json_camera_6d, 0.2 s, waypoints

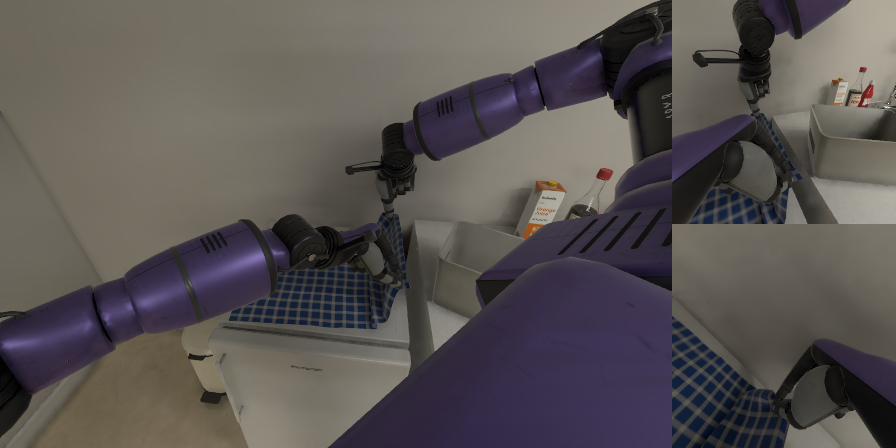R 188 -47 1080, 15 81 56, 6 -58 81, 0, tips 27 68 217, 29 93 218, 11 79 110, -17 75 98, -39 73 89. L 159 145 801, 61 70 37, -21 59 -78, 0, tips 28 -76 214, 28 -101 219, 12 -79 109, -18 -75 98, -39 -73 89. Head -38 34. Camera 726, 1 -82 -57
{"right": {"position": [0.188, -0.047, 1.080], "rotation": [-0.987, 0.089, 0.137, 0.061, -0.576, 0.815], "gripper": 0.000, "thumb": [0.027, 0.068, 0.217], "index": [0.029, 0.093, 0.218], "middle": [0.011, 0.079, 0.110], "ring": [-0.017, 0.075, 0.098], "little": [-0.039, 0.073, 0.089]}, "left": {"position": [0.159, 0.145, 0.801], "rotation": [0.766, -0.395, -0.507, -0.212, 0.589, -0.780], "gripper": 0.000, "thumb": [0.028, -0.076, 0.214], "index": [0.028, -0.101, 0.219], "middle": [0.012, -0.079, 0.109], "ring": [-0.018, -0.075, 0.098], "little": [-0.039, -0.073, 0.089]}, "head": [-0.662, 0.593]}

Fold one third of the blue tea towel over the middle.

{"right": {"position": [0.167, -0.039, 1.085], "rotation": [-0.984, 0.114, 0.140, 0.048, -0.581, 0.813], "gripper": 0.000, "thumb": [0.029, 0.096, 0.206], "index": [0.034, 0.069, 0.207], "middle": [0.011, 0.079, 0.110], "ring": [-0.018, 0.076, 0.098], "little": [-0.038, 0.072, 0.090]}, "left": {"position": [0.137, 0.152, 0.807], "rotation": [0.757, -0.414, -0.505, -0.205, 0.583, -0.786], "gripper": 0.000, "thumb": [0.030, -0.095, 0.206], "index": [0.033, -0.071, 0.207], "middle": [0.012, -0.079, 0.109], "ring": [-0.018, -0.075, 0.098], "little": [-0.038, -0.073, 0.089]}, "head": [-0.661, 0.590]}
